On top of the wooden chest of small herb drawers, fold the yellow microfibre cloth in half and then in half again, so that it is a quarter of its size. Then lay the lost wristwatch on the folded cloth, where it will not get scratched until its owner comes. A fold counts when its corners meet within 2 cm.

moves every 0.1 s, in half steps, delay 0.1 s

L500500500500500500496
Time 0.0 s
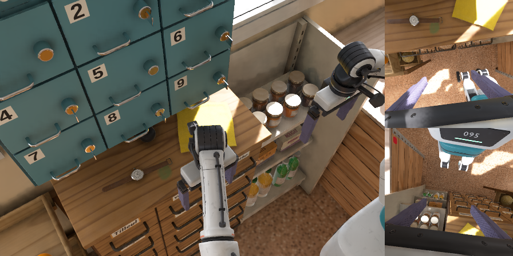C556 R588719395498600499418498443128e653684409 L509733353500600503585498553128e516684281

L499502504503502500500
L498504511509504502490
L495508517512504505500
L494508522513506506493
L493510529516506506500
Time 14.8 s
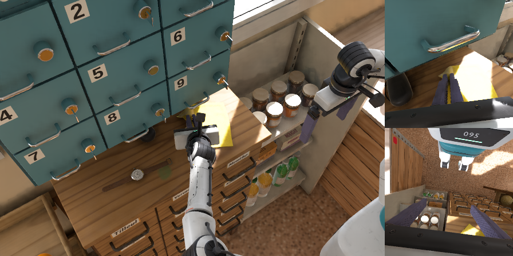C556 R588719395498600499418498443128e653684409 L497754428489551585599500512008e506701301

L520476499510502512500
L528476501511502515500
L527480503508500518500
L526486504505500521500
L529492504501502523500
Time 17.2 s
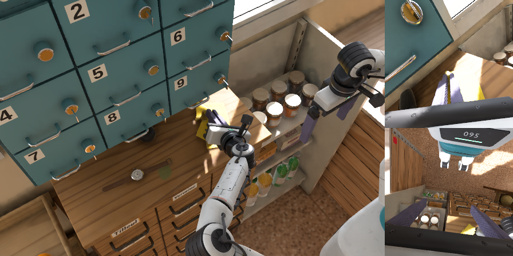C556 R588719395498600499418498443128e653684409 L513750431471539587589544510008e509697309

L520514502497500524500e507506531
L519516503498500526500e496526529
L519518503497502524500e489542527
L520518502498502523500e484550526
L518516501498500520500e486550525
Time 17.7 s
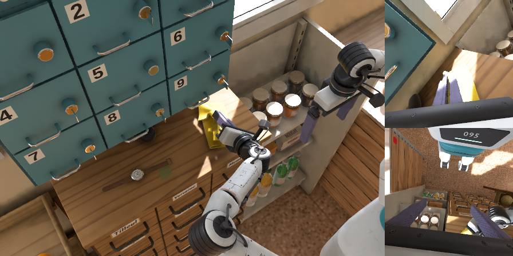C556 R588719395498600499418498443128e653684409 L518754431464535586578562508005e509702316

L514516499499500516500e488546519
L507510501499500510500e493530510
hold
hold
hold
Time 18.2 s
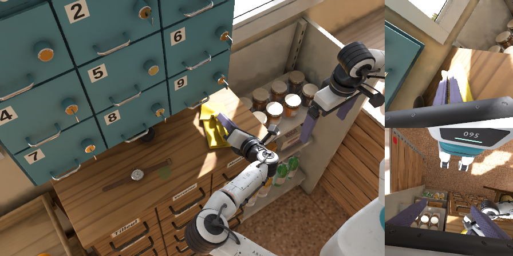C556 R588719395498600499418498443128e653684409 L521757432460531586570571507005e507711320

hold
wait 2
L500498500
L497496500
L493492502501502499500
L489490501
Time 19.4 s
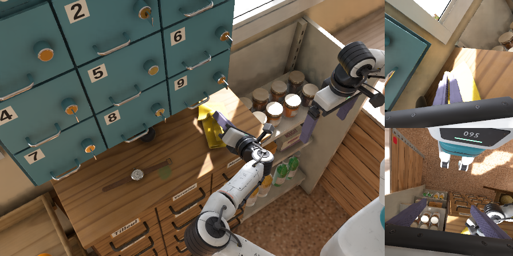C556 R588719395498600499418498443128e653684409 L517754431461531587571570507005e507707317

hold
hold
L496496499500498500500
L491490498
L490486496
L487486496
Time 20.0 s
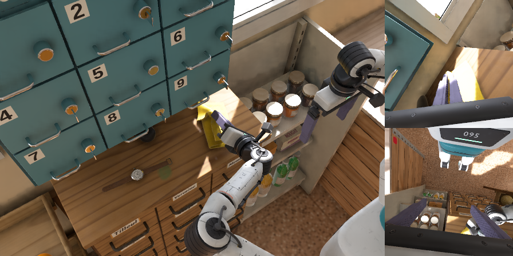C556 R588719395498600499418498443128e653684409 L516752431460531586571570508005e507706315

L487488496
L487490499
hold
L497498500
hold
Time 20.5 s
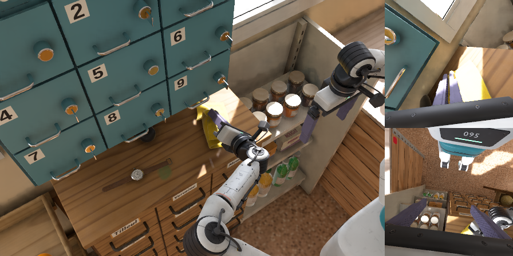C556 R588719395498600499418498443128e653684409 L514750431460531586571570508005e507706313

hold
hold
hold
hold
L506506500499500501500
L511514502
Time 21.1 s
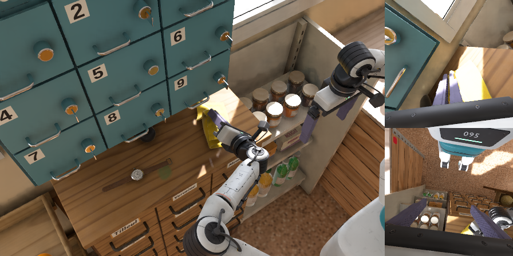C556 R588719395498600499418498443128e653684409 L514750431460531586571570508005e507706314

L516520503
L517524502
L516524501
L516520501
L511516499
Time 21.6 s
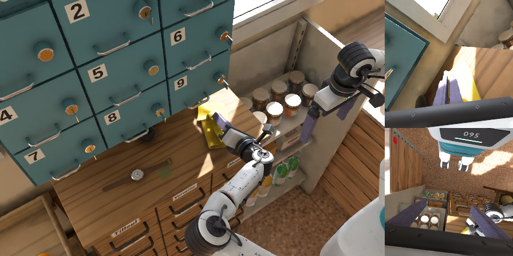C556 R588719395498600499418498443128e653684409 L518755431460531586571571507005e507707317

L507514501e496516507
L504508501
L500502500
hold
hold
L500498500501500501513
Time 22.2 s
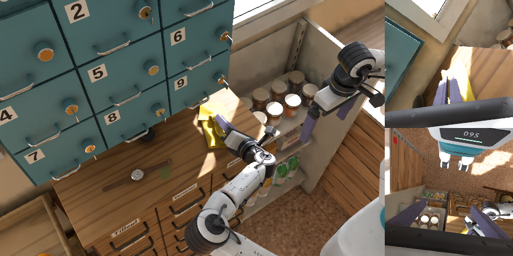C556 R588719395498600499418498443128e653684409 L519758431460531586571570507005e507710319

L499498499501500501519
L501496496
L500490494500500497523
L500486492501500490500
L498484487502500480504
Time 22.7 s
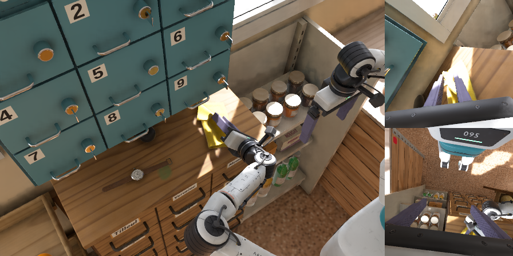C556 R588719395498600499418498443128e653684409 L519756430460531586571570508028e507709318

L496480483502498474500e493484464
L495476482503498470500e497474459
L494482483503498467500
L492486485501498469500
L494492492499500480500
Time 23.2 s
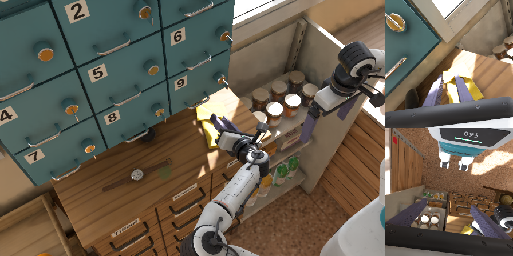C556 R588719395498600499418498443128e653684409 L518751425469539586588546511032e504706306

L499496499
hold
hold
hold
R499504501502504504497 L495498485498502496504
R497506503502508507493e521494500 L487496469497506492500e494494454
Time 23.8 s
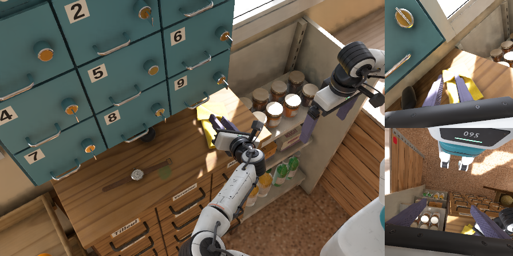C556 R588719395498600499418498443128e653684409 L518750425470541586590543510032e504705305

R493506502502510510500e525490499 L481496458497508489500e493496437
R492508503501512511492e527492500 L479496454496510486506
R490510505502514513500 L475496450495510485500
R489510506502514513495 L471494446494512483503
R486512506502516515500 L468494444494512483500
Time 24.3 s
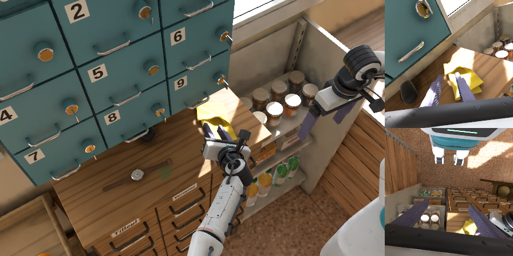C556 R586721396489599501413491451116e659682410 L513749414482546587594534502038e502706288

R485514508502516515494 L460496442495510485503
R483514509502516515500 L455498448495510485500
R479514511502518518493 L448498453494510486503e496544451
R477514514502520518500 L443498456495510487500
R475514515502520518493 L441500458495510487500
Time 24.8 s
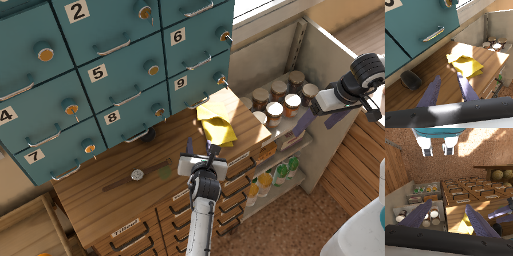C556 R582725398474596507409478465098e665684412 L501748400498552586598519491047e502714269

R474516514502520518500 L440498459497510489500
R472520515504520520493 L441498458495508490504
R470520518504520520500 L443498456495508490500
R467518519502522521493 L444498457497506492500
R464518519502522521500 L443500462498506493500
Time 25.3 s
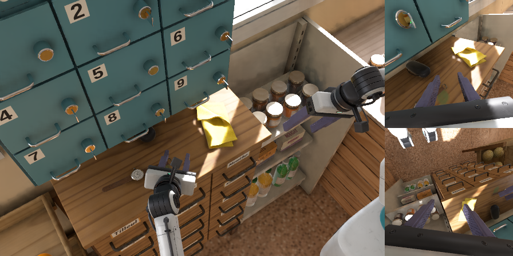C556 R574729403460590516409463482084e669685414 L485747388511554583598508482051e502721263

R463520517504522520492e501496496 L444500463498504493504
R460520517504522520500 L450500466497504494500
R458520519505522521493 L456500468
R458522519504522522500 L463500475499502499500
R458524519504522522493 L469502480
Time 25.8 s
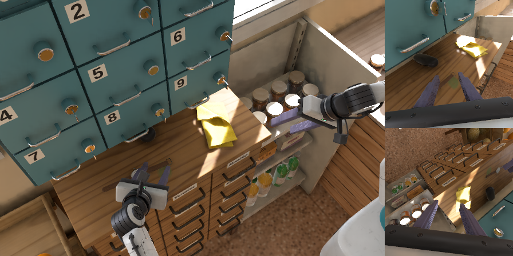C556 R562735409447579530417444501062e667685413 L470747377517555582597502478055e501723264

R454522515502522521500 L483500490499500499500
R447520514502522521494 L493500496
R431522510504522522500
R420524505504522522493
R409522502505522521500e411502465
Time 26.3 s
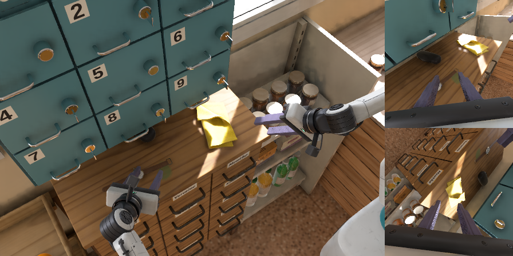C556 R546742412440567544432429515042e653684410 L466747375518555581597501477055e501722264

R407522502504522520495e406508458
R408522503504522520500
R413522507504520520494
R418524512504518520500
R427524515502518518495
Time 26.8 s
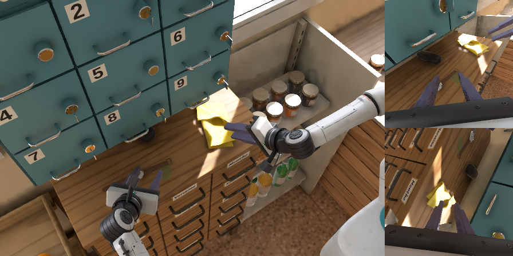C556 R522748413440555558449417525031e629691399 L466747375518555581597501478055e501722264

R439522520504516517500
R453520525504514514500e454546488
R474512517e475548513
R493504507500502503500e491546527
Re500542530
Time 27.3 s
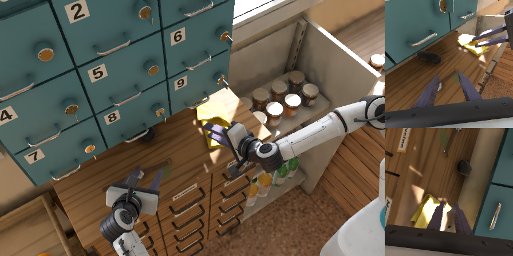C556 R510753418441547566462412529026e618701396 L466747375518555581597501478055e501722264

R499500501501500501503e499544528
R488508513502504504500e490548517
R477518528500508508497e482544502
R472522534502510510500e478536491
R473518535503510508500e480530487
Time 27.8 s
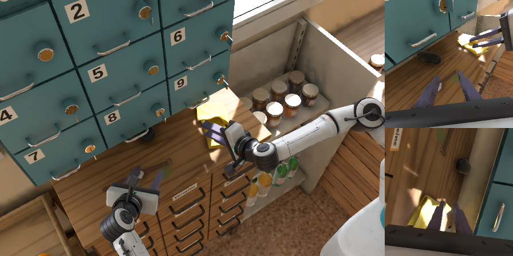C556 R506755422442545568467411530028e615714401 L466747375518555581597501478055e501722264

R483512522e488528495
R495506509500500503500e497528506
R499500501e502526510
R495504509500502503500e496520502
R487510523502506504503e490512491
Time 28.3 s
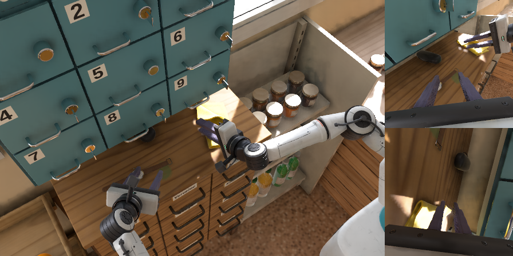C556 R503757426443542570471409530023e613721401 L466747375518555581597501478055e501723264

R488512519
R493506507
hold
R500500500500500500503
R500500500500500500503
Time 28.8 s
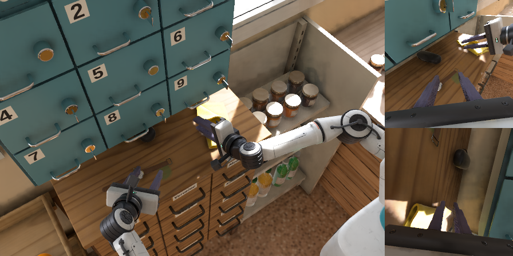C556 R501759429444540572473409530023e612723399 L466747375518555581597501478055e501722264

R500500500500500500503
R501500499500500500503
R500500500500500500496
R500500500
hold
R500500500500500500506
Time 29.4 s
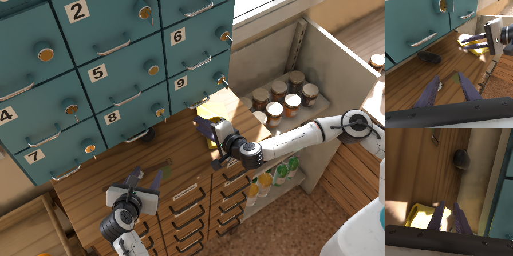C556 R501759429444541572473409530026e612723399 L466747375518555581597501478055e501722264

hold
hold
hold
R500504500
R497508503
R496510504
